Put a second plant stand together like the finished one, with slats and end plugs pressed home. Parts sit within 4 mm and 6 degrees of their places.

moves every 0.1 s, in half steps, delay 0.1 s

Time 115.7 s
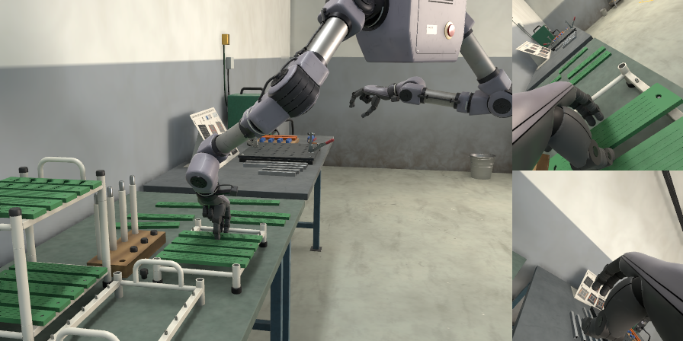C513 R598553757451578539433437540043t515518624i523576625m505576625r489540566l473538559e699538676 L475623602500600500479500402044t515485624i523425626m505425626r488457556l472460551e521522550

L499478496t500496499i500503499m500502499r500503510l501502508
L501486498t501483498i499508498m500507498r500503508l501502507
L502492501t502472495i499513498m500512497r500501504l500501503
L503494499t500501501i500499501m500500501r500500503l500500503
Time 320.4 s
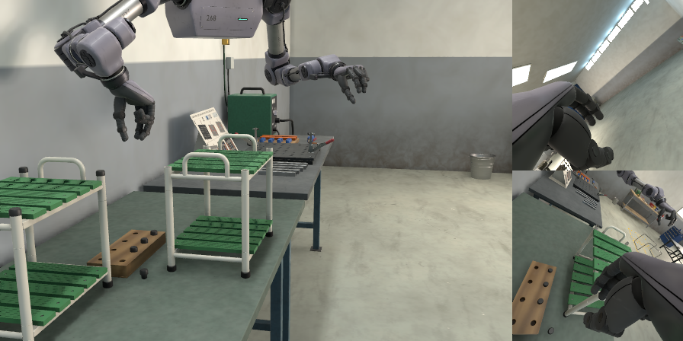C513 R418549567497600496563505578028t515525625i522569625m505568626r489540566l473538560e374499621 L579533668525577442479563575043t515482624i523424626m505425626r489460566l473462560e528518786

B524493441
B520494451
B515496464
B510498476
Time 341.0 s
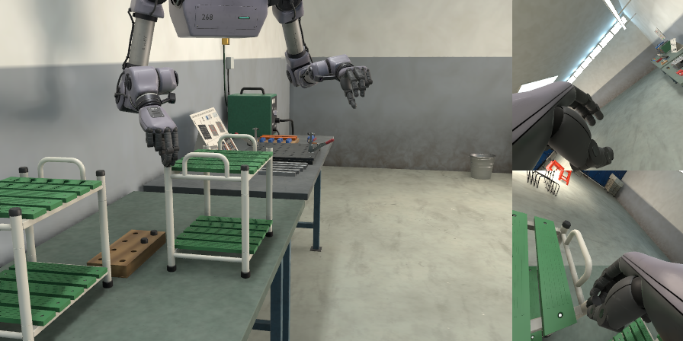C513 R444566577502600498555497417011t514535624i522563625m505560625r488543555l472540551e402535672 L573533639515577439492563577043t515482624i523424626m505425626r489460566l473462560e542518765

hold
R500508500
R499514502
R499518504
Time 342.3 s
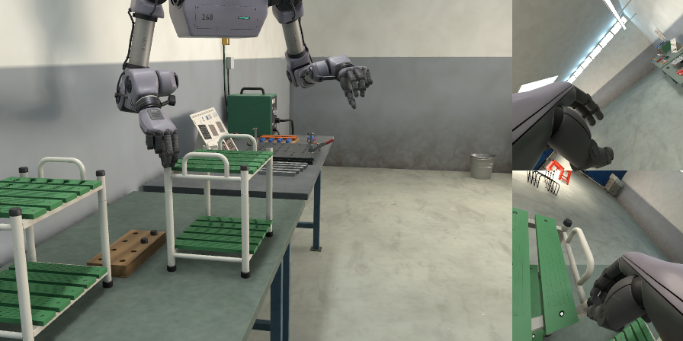C513 R444568578502600498555497417011t515535624i522562625m505560625r488543555l472540551e403535673 L573533639515577439492563577043t515482624i523424626m505425626r489460566l473462560e542518765

hold
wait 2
R500498500t503520493i499489497m500490496
R500502500t500501500i500499500m500499500
Rt500499500i500501500m500501500
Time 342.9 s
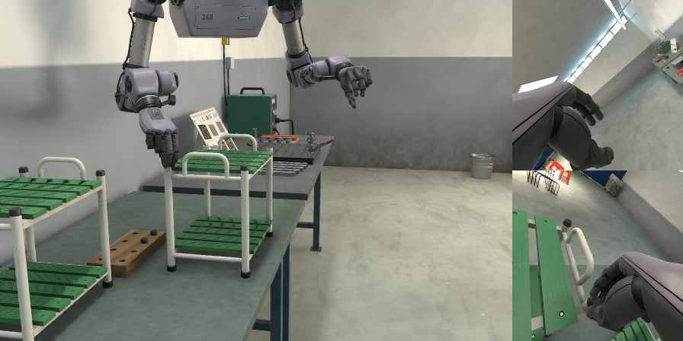C513 R444568577502600498555497417013t515534624i522563625m505561625r488543555l472540551e403535673 L573533639515577439492563577043t515482624i523424626m505425626r489460566l473462560e542518765

R500502500
Rt500500499i500500499
R500498500i500501499m500501499
R500476500t500496500i500504500m500504500
R495456503499500502500t500497500m500504500
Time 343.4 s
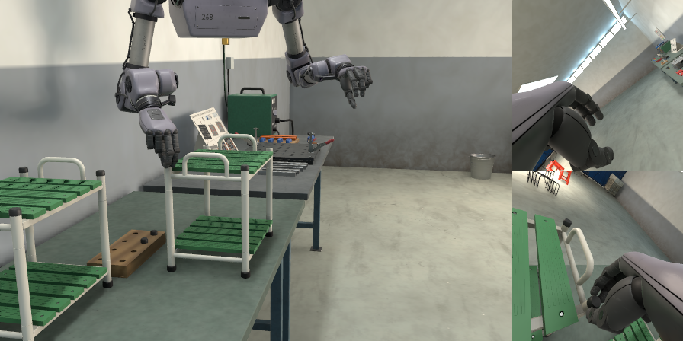C513 R444566577502600498555497416018t515531624i522566625m505564625r488543555l472540551e402535672 L573533639515577439492563577043t515482624i523424626m505425626r489460566l473462560e542518765

R475458513497504510500t500493500i500505500m500505500r500498504l500499503
R450480526494506517500t500495500i500503500m500503500r500499505l501498505
R432508539494506523500i500501500r500500506l500498506
R428534546494504523500i500499500r500499506l500499505
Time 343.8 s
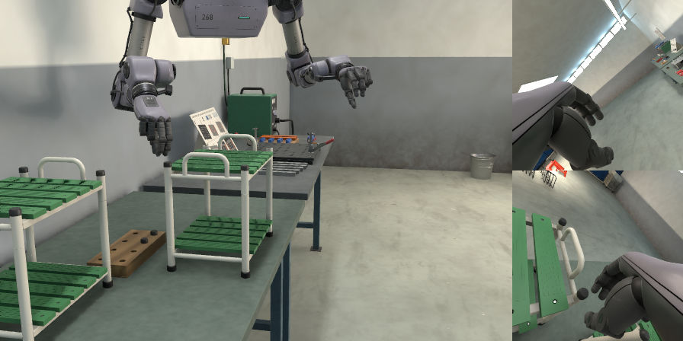C513 R434561582491599494552500415029t515525624i523570625m505568625r488542560l473538556e396533677 L573533639515577439492563577043t515482624i523424626m505425626r489460566l473462560e543518765

R445560547499500516500i500498500
R459582548503496509500r500499503l500500502
R478592541506494500500
R489596539511494493500r500500501l500500501
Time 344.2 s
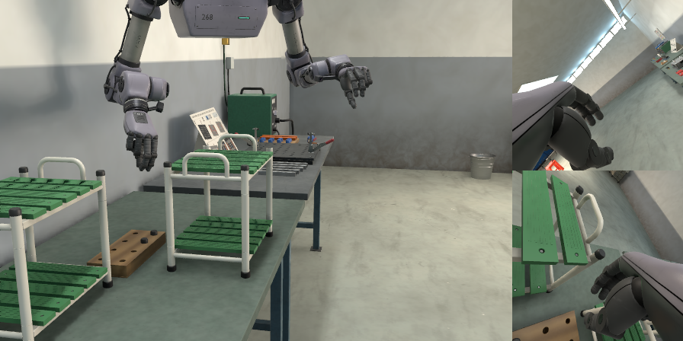C513 R425577592484599495554505416028t515525624i522568625m505568625r489540565l473538559e389528689 L573533639515577439492563577043t515482624i523424626m505425626r489460566l473462560e543518765

R496600539513498487500
R500600538510500482500
R500600540508502482500
R493596540506502483500
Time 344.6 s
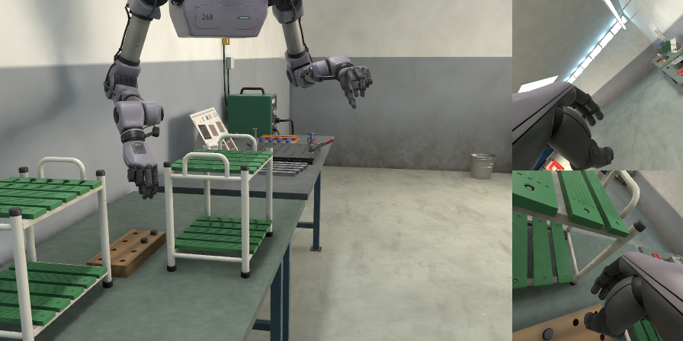C513 R425598600495600503555505417028t515525624i522568625m505568625r489540566l473538559e389527692 L573533639515577439492563577043t515482624i523424626m505425626r489460566l473462560e542518765

R481588538500502487500
R471580537494502494500
R474570527494500500500
R487554513495498503500
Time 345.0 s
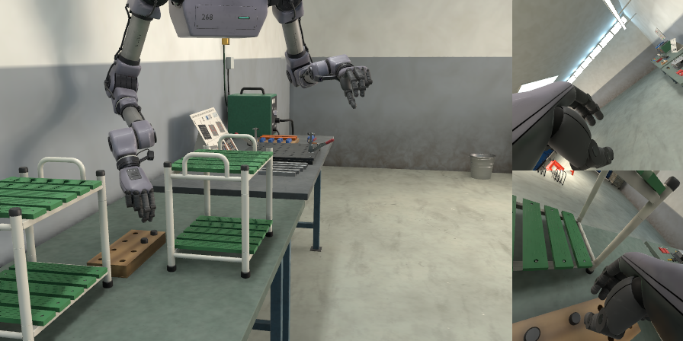C513 R421615608500600501555501416028t515525624i522568625m505568625r489540566l473538559e389527694 L573533639515577439492563577043t515482624i523424626m505425626r489460566l473462560e542518765

R496528499
hold
hold
hold
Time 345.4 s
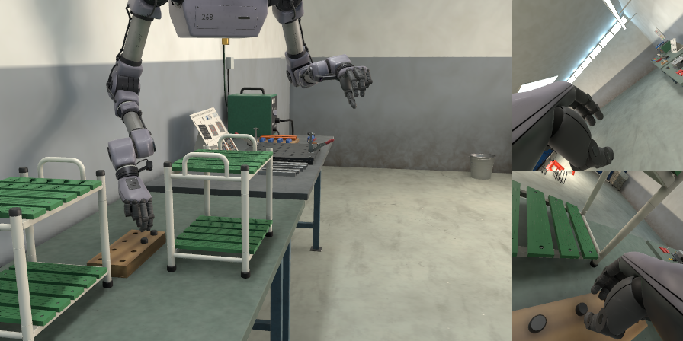C513 R420619607499600500555500417028t515525624i522568625m505568625r489540566l473538559e391528693 L573533639515577439492563577043t515482624i523424626m505425626r489460566l473462560e542518765

R502518501
R504534501500502500500
R504538499
R502532501
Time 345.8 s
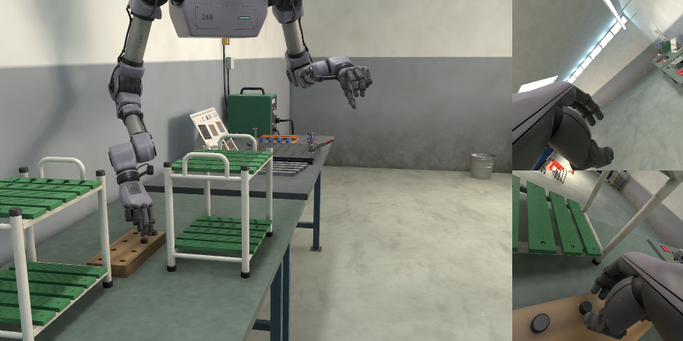C513 R421624607500600500554500416028t515525624i522568625m505568625r489540566l473538559e394529691 L573533639515577439492563577043t515482624i523424626m505425626r489460566l473462560e542518765

R500528500
R499522502
R500512500
R500504500
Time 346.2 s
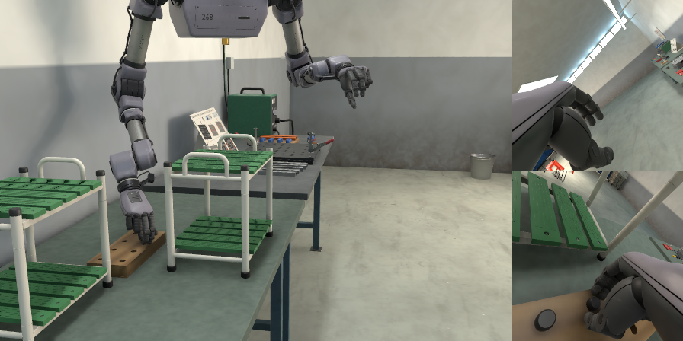C513 R421629607500600500554500416029t515524624i522568625m505568625r489540566l473538559e395530689 L573533639515577439492563577043t515482624i523424626m505425626r489460566l473462560e542518765

Rt501504500m500498500
Rt501512497i500496499m500495498r500500498l500500498
Rt502525492i499489497m500488495r500500497
Rt504536485i499482495m500483493l500500497
Rt504531486i499483495m500485494r500500497
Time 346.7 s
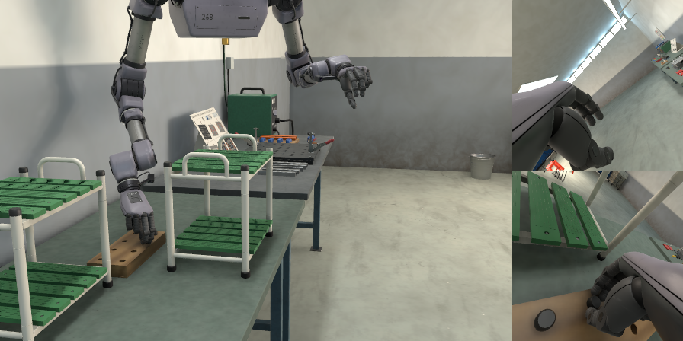C513 R421629608499600500554500416013t515535622i522564624m505562623r489540563l473538558e396531689 L573533639515577439492563577043t515482624i523424626m505425626r489460566l473462560e542518765

R500498500t504530486m500485494r500500497l500500498
R500486500t504531485i499482494m500483493l500500498
R501472498r500501497l500500498
R501464498t504531484l500501498
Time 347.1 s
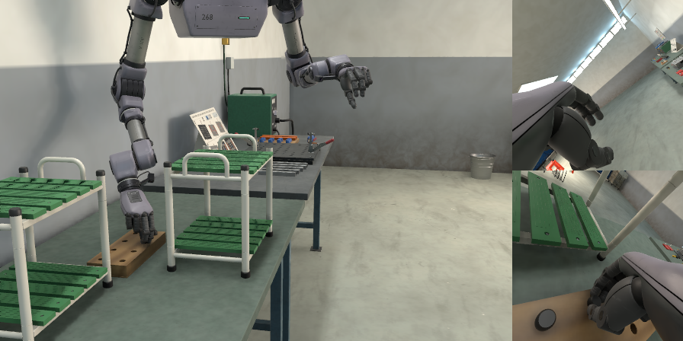C513 R421627608500600500554500416012t515536622i522563625m505562624r489541560l473538555e394530691 L573533639515577439492563577043t515482624i523424626m505425626r489460566l473462560e542518765

R500468500501500498500
R500480500r500501498l500501498
hold
hold
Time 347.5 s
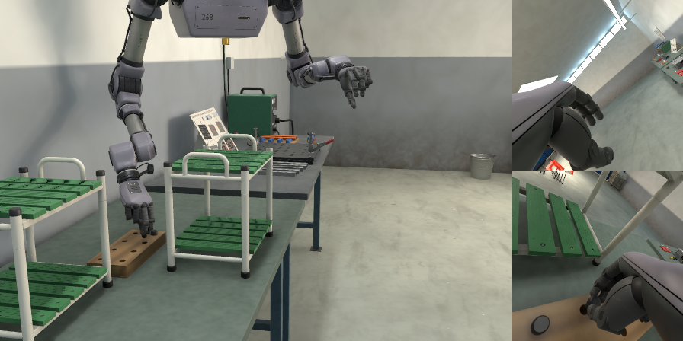C513 R421621607500600500554500416012t515536622i522563625m505562624r488542557l473539553e392528693 L573533639515577439492563577043t515482624i523424626m505425626r489460566l473462560e542518765

Rm500483491r500501499l500501499
R500496500
R500474500
R500448500
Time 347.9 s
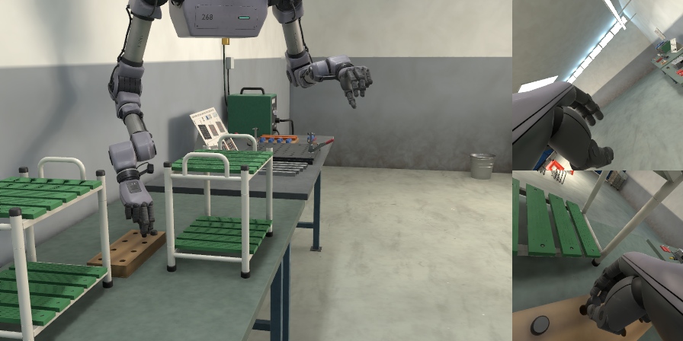C513 R421621607500600500554500416012t515536622i522563625m505562624r488543556l472540551e391528693 L573533639515577439492563577043t515482624i523424626m505425626r489460566l473462560e542518765

R502422494
R508404488500502500500
R517394480500510500500
R525398475498518499500
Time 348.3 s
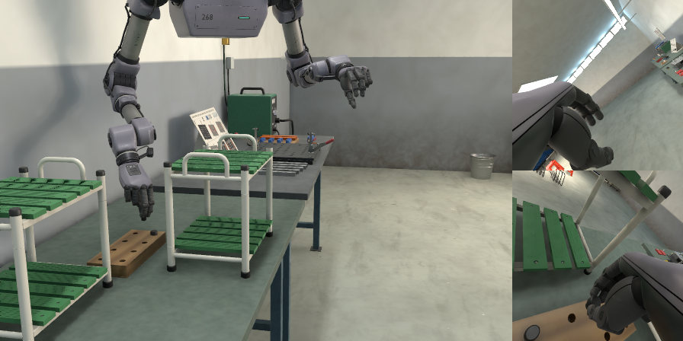C513 R422603606500600500553500415012t515536622i522563625m505562624r488543556l472540551e386524697 L573533639515577438492563577043t515482624i523424626m505425626r489460566l473462560e543518765

R532404466498524499500
R535408459498524499500
R538408456498524499500
R540410456500526500500
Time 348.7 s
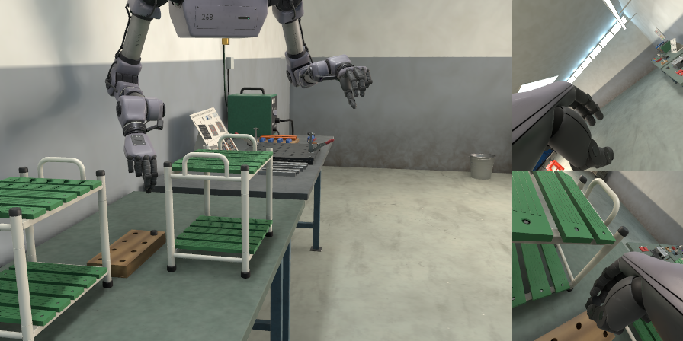C513 R428583598500600498539498408012t515536622i522563625m505562624r488543556l472540551e393527696 L573533639515577439492563577043t515482624i523424626m505425626r489460566l473462560e542518765

R540410454500526500500
R540410454498524499500
R533424463498520499500
R526442473500516500500
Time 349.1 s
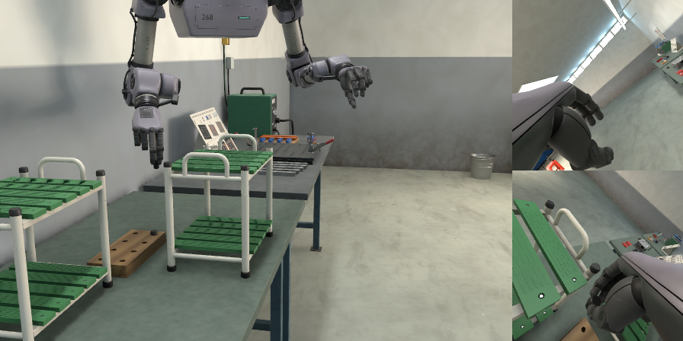C513 R437564589501600497521497402012t515536622i522563625m505562624r488543556l472540551e411534689 L573533639515577438492563577043t515482624i523424626m505425626r489460566l473462560e542518765

R514466483500510500500
hold
hold
hold
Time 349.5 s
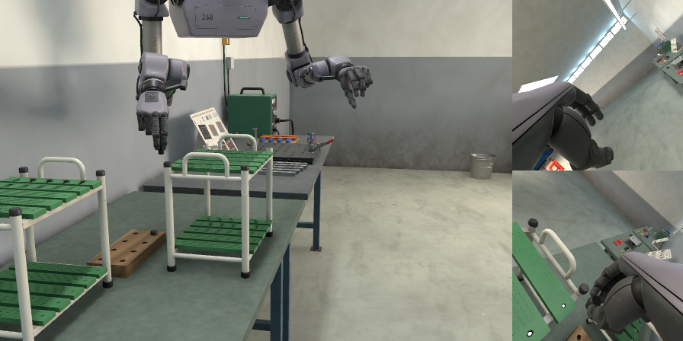C513 R439558586501600497515497401012t515536622i522563625m505562624r488543556l472540551e416535686 L573533639515577439492563577043t515482624i523424626m505425626r489460566l473462560e542518765

B499500500
B494503502
B486509505
B475516509
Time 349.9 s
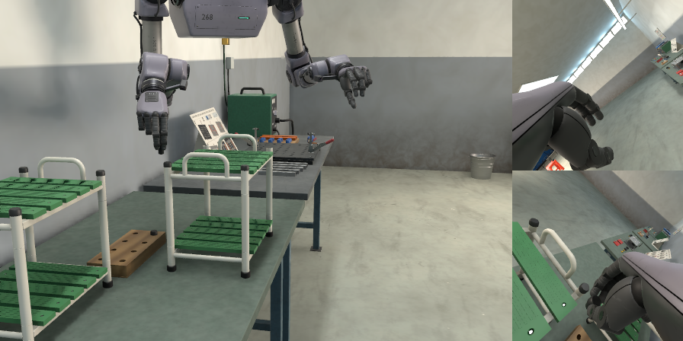C513 R440558589501600497516497401012t515536622i522563625m505562624r488543556l472540551e416535689 L574533642516577439491563577043t515482624i523424626m505425626r489460566l473462560e542518768

B465521512
B456526515
B450530517
B446532519
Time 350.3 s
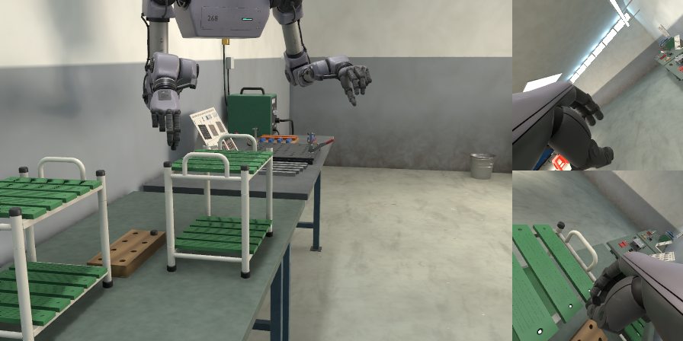C513 R447558608501600497520497402012t515536622i522563625m505562624r488543556l472540551e419535707 L579533667518577439488563577043t515482624i523424626m505425626r489460566l473462560e542518791

B443534520
B443534520
B444533519
B448531518
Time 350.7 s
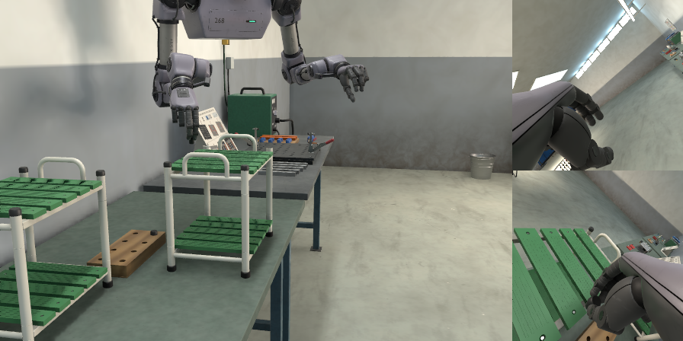C513 R456558635501600497526497403012t515536622i522563625m505562624r488543556l472540551e422535732 L584533702522577441484563576043t515482624i523424626m505425626r489460566l473462560e539518824

B455527516
B462522514
B471517510
B480512507
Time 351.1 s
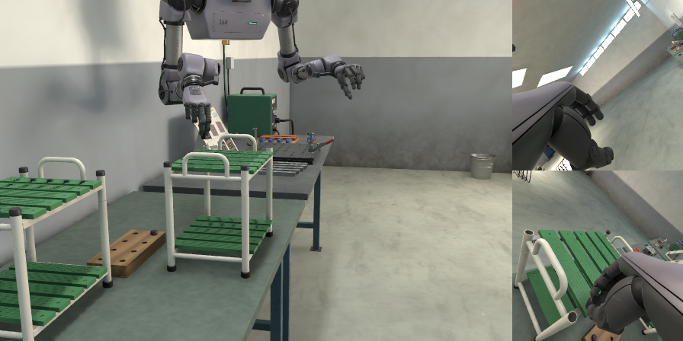C513 R460558654501600498530497405012t515536622i522563625m505562624r488543556l472540551e423535749 L585534726524577441481563575043t515482624i523424626m505425626r489460566l473462560e536518846

B491506503
hold
hold
hold
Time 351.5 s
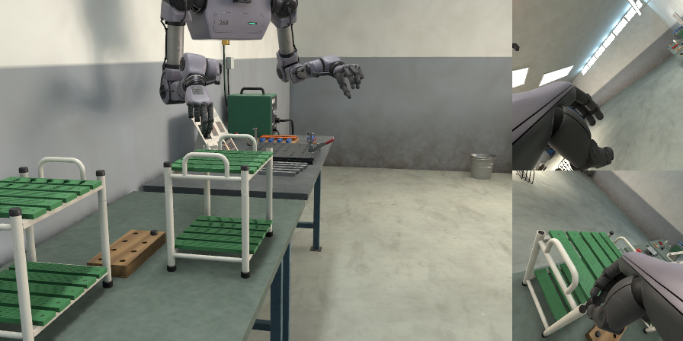C513 R461558656501600497530497405012t515536622i522563625m505562624r488543556l472540551e423535752 L586533729524577441480563575043t515482624i523424626m505425626r489460566l473462560e536518849

hold
hold
R500510500
R501520498
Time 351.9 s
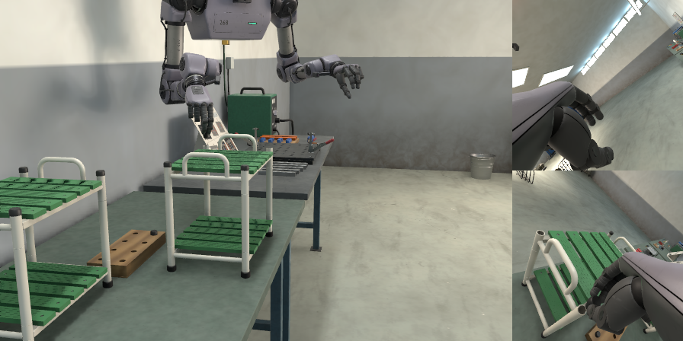C513 R461559656501600497530497405012t515536622i522563625m505562624r488543556l472540551e423535752 L586533729524577442480563575043t515482624i523424626m505425626r489460566l473462560e536518849

R503524499
R503520499t504530485i499481493m500482491l500501499
R500512500
hold
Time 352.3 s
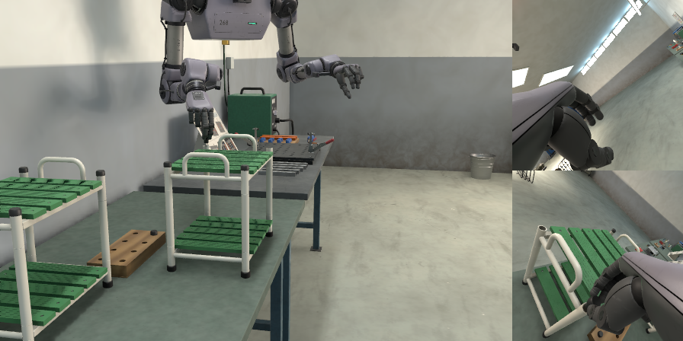C513 R462563656501600497530497405012t515536622i522563625m505562624r488543556l472541551e423535752 L586533729524577442480563575043t515482624i523424626m505425626r489460566l473462560e536518849

hold
hold
R500506500
R502512501
R502514501
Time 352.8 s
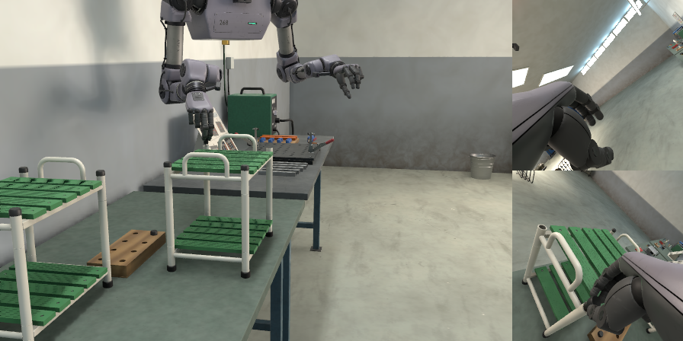C513 R461564656501600497530497405012t515536622i522563625m505562624r488543556l472541550e423535753 L586533729524577442480563575043t515482624i523424626m505425626r489460566l473462560e536518849

R500512500
R500508500502500501500
hold
hold
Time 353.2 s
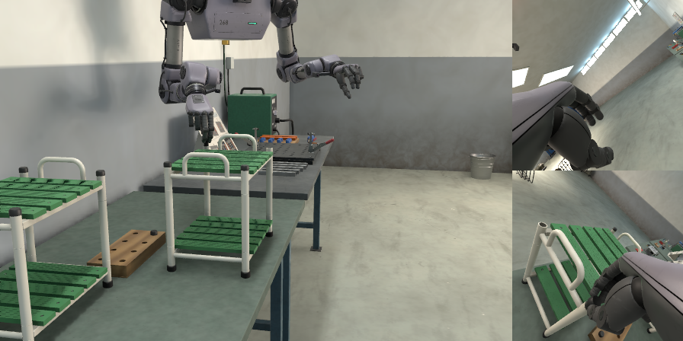C513 R462565656501600498530497405011t515536622i522563625m505562624r488543556l472541550e423535753 L586533729524577442480563575043t515482624i523424626m505425626r489460566l473462560e536518849

R499508502
hold
R499506502
R501502503
R502502501
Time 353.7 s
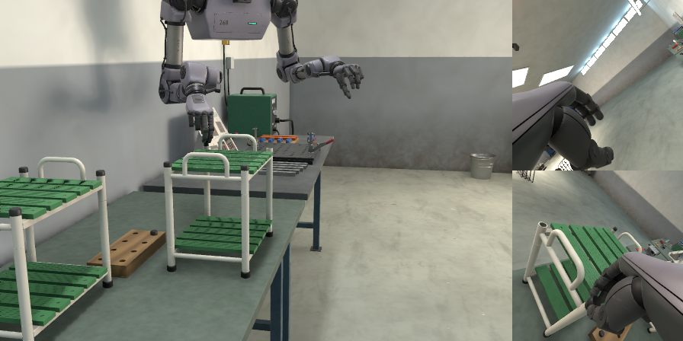C513 R461565656501600498530498405011t515536622i522563625m505562624r488543556l472541550e423535753 L586533729524577442480563575043t515482624i523424626m505425626r489460566l473462560e536518849

R501502496
R501504498
R504504501
R503502503
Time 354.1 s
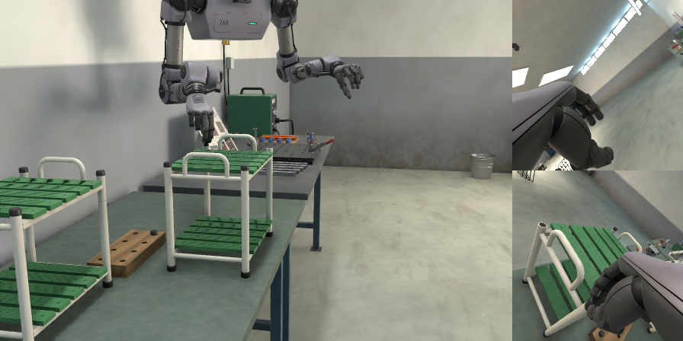C513 R462565656501600498530498405012t515536622i522563625m505562624r488543556l472541550e423535752 L586533729524577442480563575043t515482624i523424626m505425626r489460566l473462560e536518849

R501500504
hold
R499500504
R497500501
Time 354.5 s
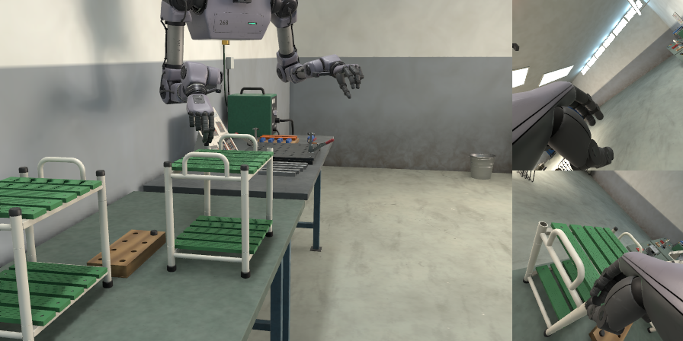C513 R462565656501600498530498405012t515536622i522563625m505562624r488543556l472541550e423535753 L586533729524577442480563575043t515482624i523424626m505425626r489460566l473462560e536518849

R496500501
R496500499
R499500497
hold
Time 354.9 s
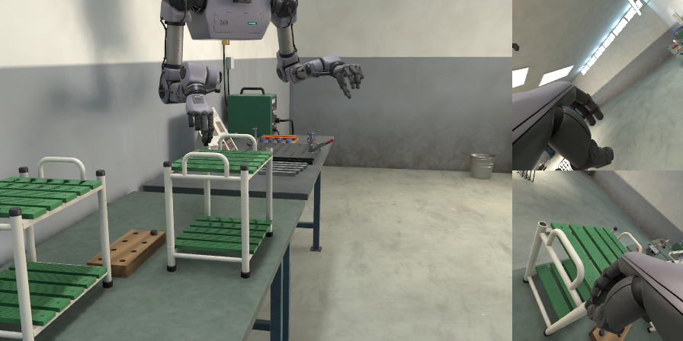C513 R461565656501600498530498405012t515536622i522563625m505562624r488543556l472541550e422535753 L586533729524577442480563575043t515482624i523424626m505425626r489460566l473462560e536518849

R501500498
R501500498
R503500499
R502500501
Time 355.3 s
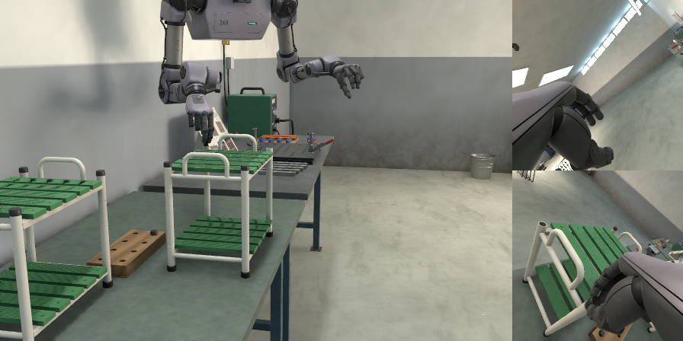C513 R461565656501600498530498405012t515536622i522563625m505562624r488543556l472541550e422535752 L586533729524577442480563575043t515482624i523424626m505425626r489460566l473462560e536518849

R501502503
R499504502
R499506502
hold
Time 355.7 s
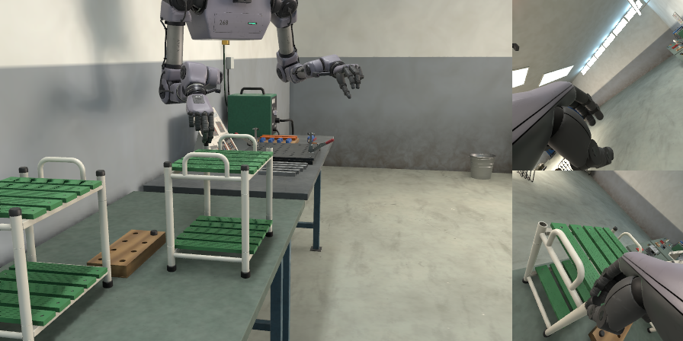C513 R462565656501600498530498405012t515536622i522563625m505562624r488543556l472541550e422535753 L586533729524577442480563575043t515482624i523424626m505425626r489460566l473462560e536518849

hold
hold
R501508503
R501516503
R499520502
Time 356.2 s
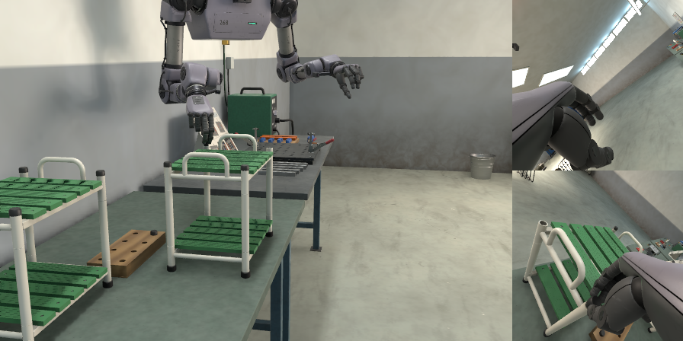C513 R462567656501600498530498405012t515536622i522563625m505562624r488543556l472541550e423535753 L586533729524577442480563575043t515482624i523424626m505425626r489460566l473462560e536518849

R499516502
R499516504
R501514504
R501508504
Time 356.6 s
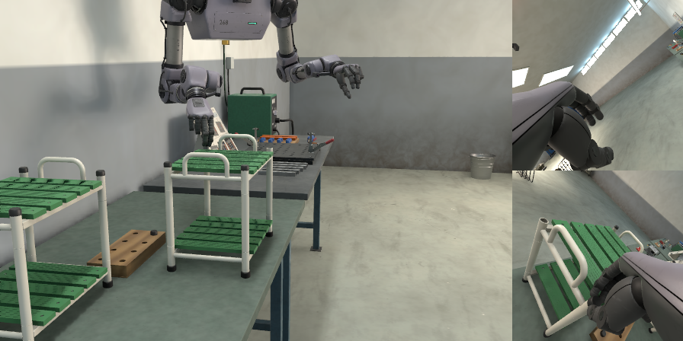C513 R461568656501600497530497405012t515535622i522562625m505561624r488543556l472541550e422535754 L586533729524577441480563575043t515482624i523424626m505425626r489460566l473462560e536518849

R501502503
R500496500
R500492500
R500492500
